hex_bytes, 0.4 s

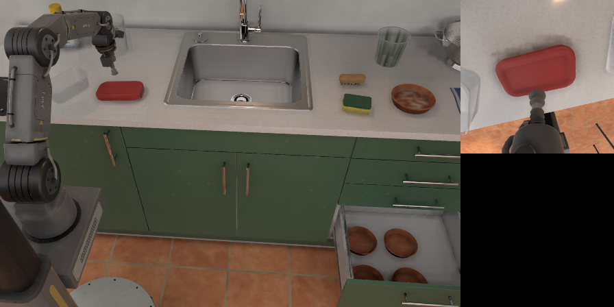R -425 867 1234, 6 100 -1, 99 -6 -9, 40. Base. Camera 1681, -1 72 69, 100 1 0

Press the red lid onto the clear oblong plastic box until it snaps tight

8047FA846800800800000800800800
